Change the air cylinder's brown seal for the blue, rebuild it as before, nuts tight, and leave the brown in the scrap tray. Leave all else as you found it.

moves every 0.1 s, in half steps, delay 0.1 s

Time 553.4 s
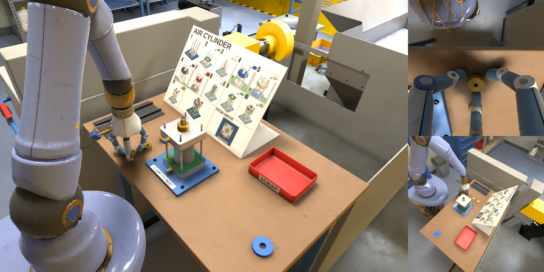C539 R449658415500600500481500598041t500472647i525514646m475515646e450532365

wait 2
R500490498t500497500i502502500m498501500
R500478498
R500470500
R500468500
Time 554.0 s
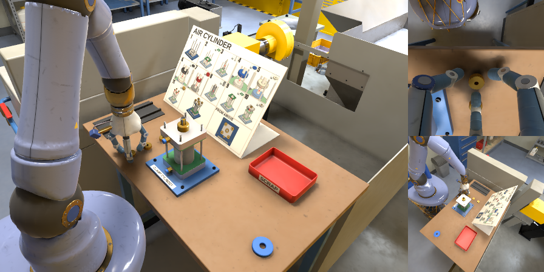C539 R449655415500600500481500598045t500469647i526515646m474515646e449530362

R500464500
R500458502
R500454502
R500452502
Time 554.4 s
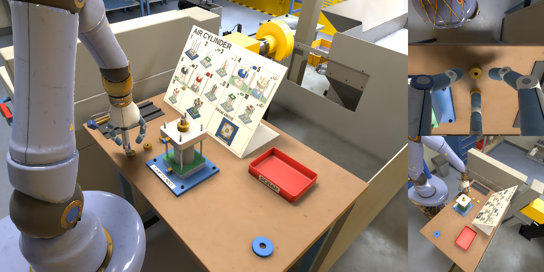C539 R449647415500600500481500598046t500469647i527516646m473516646e447528356

R500448502
R500444500
R498440500
R498438500
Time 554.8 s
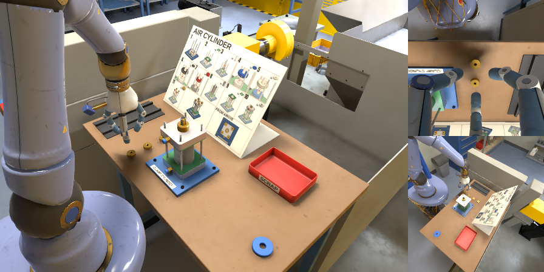C539 R448635416500600500481500598046t500469647i527516646m473516646e444525348

R500438500
R502436496
R504436496
R508436497
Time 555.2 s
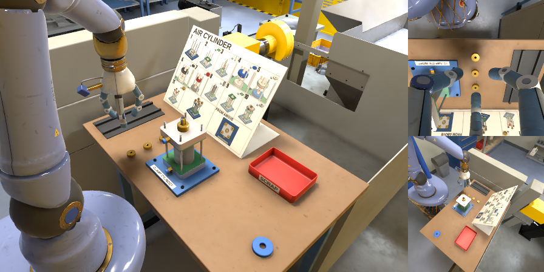C539 R449621415500600500481500598046t500469647i527516646m473516646e441523341

R521442496
R535450496
R549462493
R560474488
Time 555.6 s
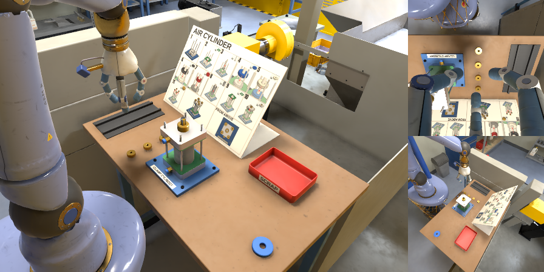C539 R454608414500600500481500598046t500469647i527516646m473516646e440523337

R564486485
R564494483
R564500483
R564502485
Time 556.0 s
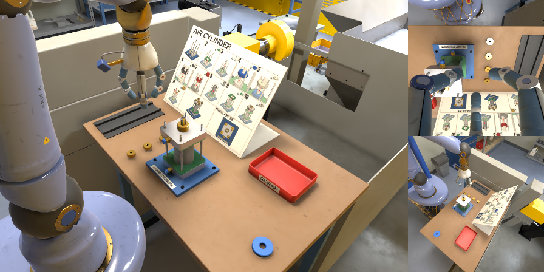C539 R468606410500600500481500598046t500469647i527516646m473516646e442523337

R564502487
R562500488
R558500488
R552504487
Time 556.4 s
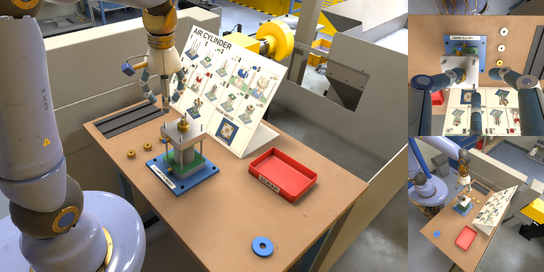C539 R482606407500600500481500598046t500469647i527516646m473516646e445523339

R543516489
R533530491
R519540494
R506542497
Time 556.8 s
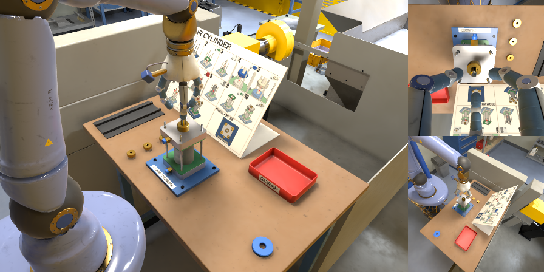C539 R490611405500600500481500598046t500469647i527516646m473516646e448524341

R498538496
R496534498
R498530500
R500524500
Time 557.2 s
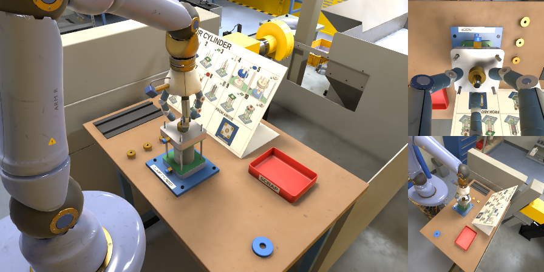C539 R490619405500600500481500598046t500469647i527516646m473516646e450524343

hold
R500502498
hold
hold
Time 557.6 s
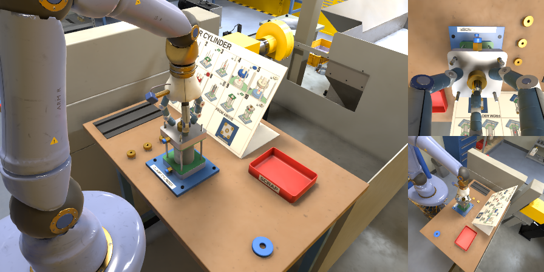C539 R490621405500600500481500598046t500469647i527516646m473516646e450524343

Rt500503500i498499500m502499500
Rt500509500i494496500m507496500
Rt500504499i496498499m504498499
Rt500516493i480488491m520488490
Rt500504500i498499500m503499500
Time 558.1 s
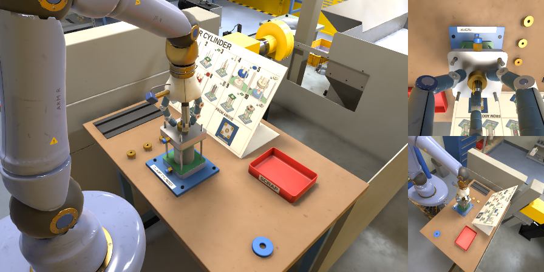C539 R490621405500600500481500598034t500475646i522513646m478513646e450524343

R500500500t500501502i504502502m497502502
Rt500499501i498498500m501499501
Rt500518491i475486486m523486486
Rt500526485i466481477m533481477
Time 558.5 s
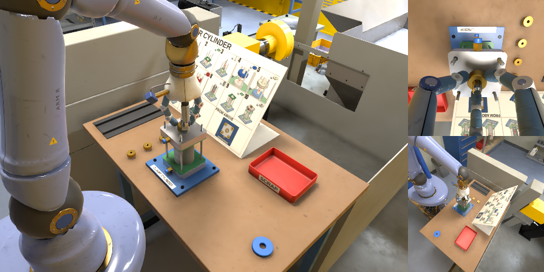C539 R490622405500600500481500598027t500480645i520511645m482510645e450524343

Rt500523487i471483480m528484480
Rt500520488i470481478m528484479
Rt500512495i480486486m518490488
R496512498t500506499i485489492m511495495
